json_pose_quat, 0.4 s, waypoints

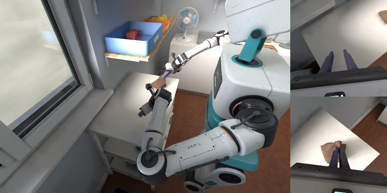R 464 -436 858, 51 -19 -84, -72 -62 -30, 6. L 471 46 909, 47 -25 -85, -46 -89 0, 40. Base. Camera 254 578 1545, 27 -70 -66, -94 -34 -2
{"right": {"position": [0.464, -0.436, 0.858], "rotation": [0.031, -0.854, 0.434, -0.285], "gripper": 0.006}, "left": {"position": [0.471, 0.046, 0.909], "rotation": [0.065, 0.933, -0.230, 0.270], "gripper": 0.040}, "base": [0.000, 0.000, 0.000]}

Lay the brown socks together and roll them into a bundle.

{"right": {"position": [0.456, -0.440, 0.835], "rotation": [0.055, -0.848, 0.454, -0.269], "gripper": 0.005}}
